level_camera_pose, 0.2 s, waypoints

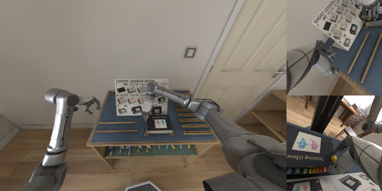R 35 599 433, -1 100 6, -42 5 -90, 32, tips 13 17 134, 16 83 136, 7 47 80, -11 43 71. L -334 510 420, 0 100 0, -51 0 -86, 33, tips 15 -26 134, 26 -75 135, 7 -75 136, -11 -43 71. Base. Head -12 41. Camera 1464, 0 67 75, 100 0 0
R509650358499600506458505410032t500500500i500500500m500500500r500500500 L417628355500600500449500414033t500500500i500500500m500500500r500500500 B500500500 E500500

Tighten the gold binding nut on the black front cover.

R509650358499600506457505410028t500502500i500495500 L417628355500600501449500414033
